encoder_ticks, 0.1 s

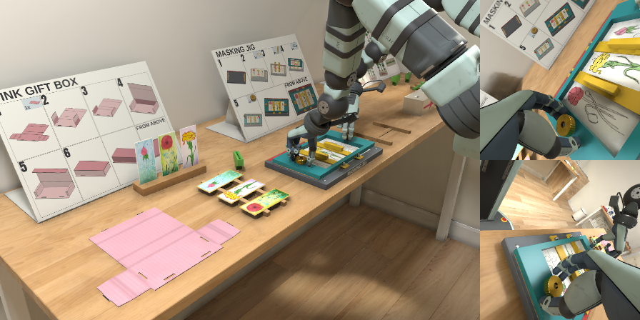R joints 121 12 9 89 -28 -46 -98, 475 -120 47, 1 0 -100, -37 93 0, 35, tips 13 16 104, 20 63 105, 5 63 105, -8 34 55. L joints 133 6 22 124 20 25 -2, 475 118 45, -1 0 -100, -99 15 1, 35, tips 12 -15 104, 20 -63 106, 5 -63 105, -8 -34 55. Torso joints 680. Base. Camera -112 981 531, 62 -66 -43, -73 -68 0
3424,2187,2145,3058,1728,1529,932,35,13,16,104,20,63,105,5,63,105,-8,34,55,3556,2119,2301,3454,2273,2336,2030,35,12,-15,104,20,-63,106,5,-63,105,-8,-34,55,680,0,0,2048

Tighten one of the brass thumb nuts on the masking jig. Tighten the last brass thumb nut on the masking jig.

3368,2120,2136,2927,1666,1335,804,35,13,16,104,20,64,105,5,63,105,-8,34,55,3504,2058,2442,3414,2593,2266,2428,36,12,-14,104,20,-63,106,5,-63,105,-8,-34,55,680,0,0,2048
